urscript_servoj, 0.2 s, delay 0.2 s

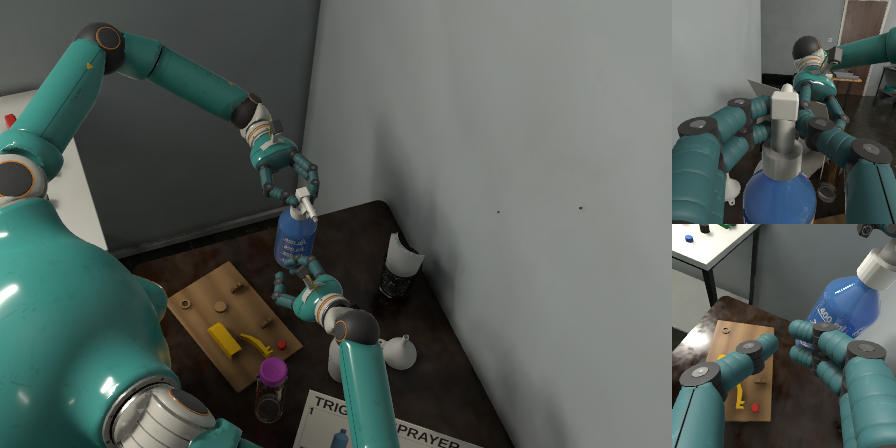R joints 53 67 -35 125 104 -45 40, 410 -53 975, 9 86 -50, 96 6 28, 9, tips 0 -13 145, 12 12 146, -12 12 146. L joints 102 62 -104 87 30 63 145, 495 29 1048, -18 -98 4, -98 18 0, 13, tips 0 15 145, 12 -15 147, -12 -14 146. Torso joints 444. Base. Camera -138 -643 2300, 42 39 -82, 78 -62 11
servoj([0.9262, 1.1774, -0.6031, 2.1848, 1.8151, -0.7829, 0.6904]) # right
rq_move(238) # right
set_thumb([0.000, -0.013, 0.145]) # right
set_index([0.012, 0.012, 0.146]) # right
set_middle([-0.012, 0.012, 0.146]) # right
servoj([1.7815, 1.0797, -1.8147, 1.5242, 0.5234, 1.0934, 2.5286]) # left
rq_move(229) # left
set_thumb([0.000, 0.015, 0.145]) # left
set_index([0.012, -0.015, 0.147]) # left
set_middle([-0.012, -0.014, 0.146]) # left
set_torso([0.444])
set_base([0.000, 0.000, 0.0000])

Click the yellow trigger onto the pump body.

servoj([1.1457, 1.1033, -0.8103, 2.2811, 1.4914, -1.0445, 0.4307]) # right
rq_move(229) # right
set_thumb([0.000, -0.016, 0.145]) # right
set_index([0.012, 0.014, 0.147]) # right
set_middle([-0.012, 0.014, 0.146]) # right
servoj([1.7827, 1.0890, -1.8155, 1.5292, 0.5210, 1.0966, 2.5307]) # left
rq_move(255) # left
set_thumb([0.000, -0.013, 0.130]) # left
set_index([0.012, 0.012, 0.134]) # left
set_middle([-0.012, 0.009, 0.135]) # left
set_base([0.000, 0.000, -0.0001])
